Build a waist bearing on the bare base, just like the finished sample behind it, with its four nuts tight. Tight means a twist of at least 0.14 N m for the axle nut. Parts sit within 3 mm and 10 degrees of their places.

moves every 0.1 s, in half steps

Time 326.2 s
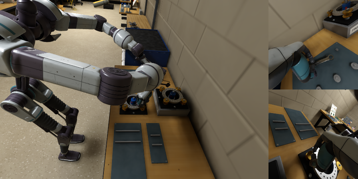C542 R531677405499600500422499438000t524543634i528570636m509556579e492582344 L545683507495600494400495502000t524458634i528432636m509444579e430597574

L485510517502470502500
L489510513502480502500
L494508508502490502500
hold
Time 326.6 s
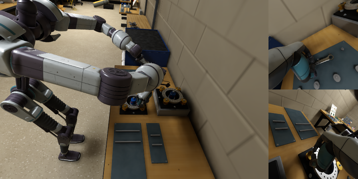C542 R531677405499600500422499438000t524543634i528570636m509556579e492582343 L543685509495600494401495486000t524458634i528432636m509444579e428598575

hold
hold
L498504500498498502500
L498510500496498504500
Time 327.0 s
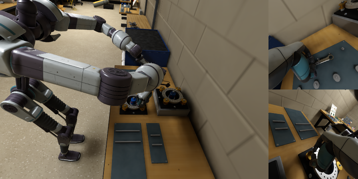C542 R531677405499600500421499438000t524543634i528570636m509556579e492582344 L542685509494600493401493485000t524458634i528432636m509444579e429598575

L498518500498498504500
L500520500
L500520500
L500516500498500500500
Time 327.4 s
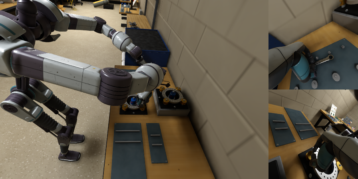C542 R531677405499600500422499438000t524543634i528570636m509556579e492582344 L542689509493599493402492485000t524458634i528432636m509444579e429600574

L500510500
L500506500
hold
hold
